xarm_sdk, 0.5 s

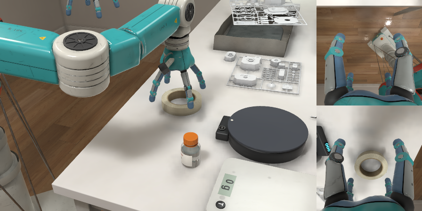R 549 -320 69, 0 0 -100, 0 100 0, 126, tips 0 -73 123, 72 0 123, 0 72 123, -72 0 123. L 419 -11 232, 0 0 -100, 0 -100 0, 126, tips 0 73 123, 73 0 123, 0 -73 123, -73 0 123. Camera 227 -1039 518, 29 80 -53, 92 -38 -5
right.set_servo_cartesian([549.1, -320.4, 69.0, 180.0, -0.1, -179.9])
right.set_gripper_position(850)
right.move_thumb(0.0, -72.5, 123.2)
right.move_index(72.4, 0.0, 123.3)
right.move_middle(0.0, 72.4, 123.3)
right.move_ring(-72.4, 0.0, 123.3)
left.set_servo_cartesian([419.1, -10.5, 232.0, -180.0, 0.1, 0.0])
left.set_gripper_position(850)
left.move_thumb(0.0, 72.7, 123.1)
left.move_index(72.8, 0.0, 123.1)
left.move_middle(0.0, -72.8, 123.1)
left.move_ring(-72.8, 0.0, 123.1)

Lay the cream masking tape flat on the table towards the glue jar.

right.set_servo_cartesian([572.7, -290.1, 52.1, 180.0, -0.1, -180.0])
